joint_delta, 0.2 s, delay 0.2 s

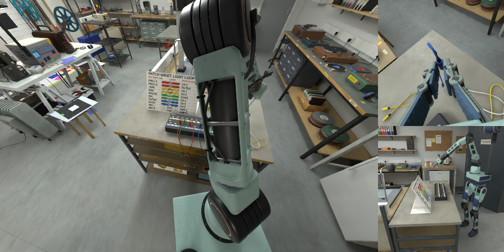R joints -21 30 -57 117 55 1 -22, 530 -353 1154, 45 -61 -65, -81 -59 0, 10. Torso joints 456. Base. Camera -4 123 1588, 64 -10 -76, -16 -99 0

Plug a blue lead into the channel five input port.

R479504470496498518504490 B500500500
